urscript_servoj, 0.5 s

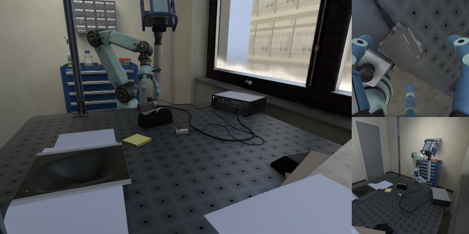R joints -45 -40 137 -33 64 133, 252 72 93, 38 -10 -92, 19 -96 18, 131, tips 0 -73 146, 63 36 147, -64 37 147. Torso joints 5. Camera 1463 -157 338, -90 30 -30, 32 95 0
servoj([-0.7888, -0.6942, 2.3916, -0.5793, 1.1127, 2.3190])
rq_move(20)
set_thumb([0.000, -0.073, 0.146])
set_index([0.063, 0.036, 0.147])
set_middle([-0.064, 0.037, 0.147])
set_torso([0.005])

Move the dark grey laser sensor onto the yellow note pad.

servoj([-0.7580, -0.6844, 2.4077, -0.5776, 1.0773, 2.3052])
rq_move(21)
set_thumb([0.000, -0.074, 0.147])
set_middle([-0.063, 0.036, 0.147])
